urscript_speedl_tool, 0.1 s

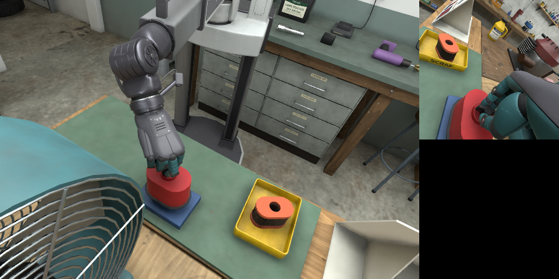R -31 456 353, 0 100 1, 56 0 -83, 9, tips 15 36 122, 24 59 122, 6 60 122, -8 29 64, -17 31 56. Camera 610, 9 71 70, 99 -13 0

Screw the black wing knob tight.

speedl(in_tool([-0.003, 0.008, -0.001, -0.01, 0.05, 0.70]), a=5)
rq_move(255)
set_thumb([0.000, 0.000, 0.000])
set_index([0.000, 0.000, 0.000])
set_middle([0.000, 0.000, 0.000])
set_ring([0.000, 0.000, 0.000])
set_little([0.000, 0.000, 0.000])
